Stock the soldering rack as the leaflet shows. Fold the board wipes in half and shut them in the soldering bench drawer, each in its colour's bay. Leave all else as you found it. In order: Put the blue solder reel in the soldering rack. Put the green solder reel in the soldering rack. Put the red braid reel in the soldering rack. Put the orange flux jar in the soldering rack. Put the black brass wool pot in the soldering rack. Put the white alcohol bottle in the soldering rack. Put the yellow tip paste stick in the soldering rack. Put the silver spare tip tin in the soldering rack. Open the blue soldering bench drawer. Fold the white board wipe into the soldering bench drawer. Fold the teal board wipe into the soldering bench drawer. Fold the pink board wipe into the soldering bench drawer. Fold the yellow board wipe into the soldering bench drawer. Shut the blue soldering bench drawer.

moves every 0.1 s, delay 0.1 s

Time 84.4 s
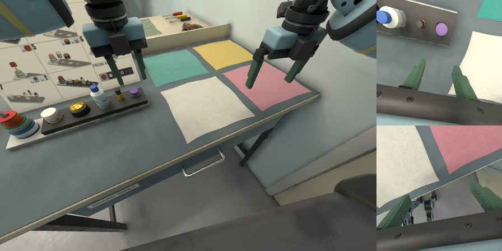C553 R550557338500600500596500527110e612535304 L457555333500600500588500548050e411515273 E484554

hold
hold
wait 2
E499500
E489496
E466486
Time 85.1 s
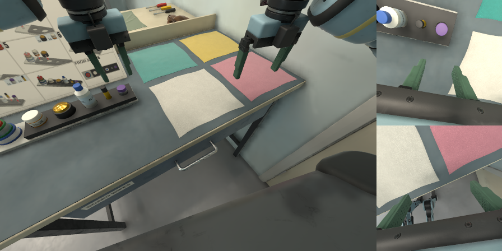C553 R548557339500600500596500530110e610535307 L454555332500600500587500550050e410515271 E482554

E434473
E401459
E375448
E360442
E358441
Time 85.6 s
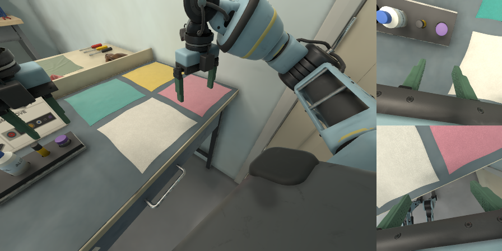C539 R480562344500600500562500578110e550540352 L407560286500600500543500590050e405520210 E448540

E369446
E392455
E424469
hold
hold
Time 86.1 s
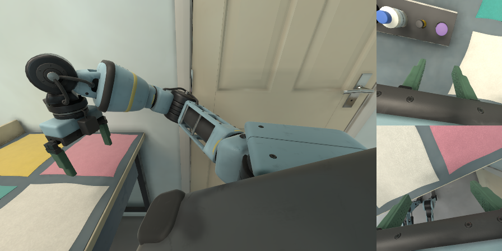C528 R431566321500600500520500598110e489543360 L392564236500600500498500600050e425524167 E421529

hold
hold
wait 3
E506501
E524507
E553515
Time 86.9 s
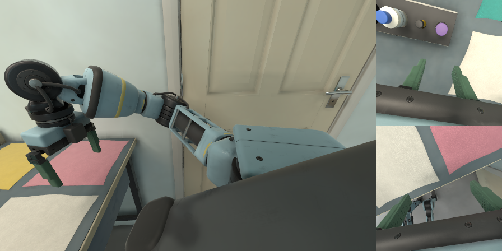C528 R432566321500600500521500598110e490543360 L392564236500600500499500600050e424524168 E422529

E586524
E616532
E638538
E649541
E650541
